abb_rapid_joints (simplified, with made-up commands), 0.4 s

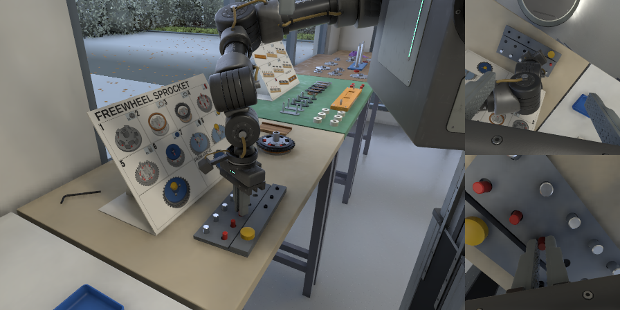R joints 80 -2 -114 99 -68 -13 144, 392 -7 911, 0 0 -100, 72 -69 0, 9. L joints 138 6 -87 119 -69 45 -147, 316 17 1345, 0 0 -100, 0 100 0, 110. Torso joints 876. Base. Camera 296 588 1358, 17 -87 -45, -98 -19 0
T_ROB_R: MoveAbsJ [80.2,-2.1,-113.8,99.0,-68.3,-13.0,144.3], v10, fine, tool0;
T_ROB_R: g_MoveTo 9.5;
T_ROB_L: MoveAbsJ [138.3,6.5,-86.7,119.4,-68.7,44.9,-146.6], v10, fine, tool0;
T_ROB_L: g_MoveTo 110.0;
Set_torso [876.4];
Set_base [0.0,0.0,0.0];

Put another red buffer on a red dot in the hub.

T_ROB_R: MoveAbsJ [83.1,0.0,-111.6,104.7,-70.6,-11.9,147.6], v80, fine, tool0;
T_ROB_R: g_MoveTo 0.4;
T_ROB_L: MoveAbsJ [138.3,6.4,-86.6,119.4,-68.6,45.0,-146.5], v10, fine, tool0;
Set_base [-0.2,0.0,0.0];
